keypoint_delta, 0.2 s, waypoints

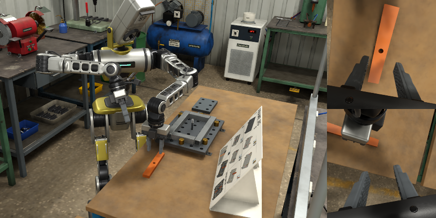R -120 680 1281, 31 88 -36, 11 -41 -90, 42. L 0 829 1291, 0 100 0, 94 0 -35, 44. Base. Camera 915, 2 44 90, 100 -4 0

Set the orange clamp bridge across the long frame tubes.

R500500500 L499529501500501500500501500 B500500500
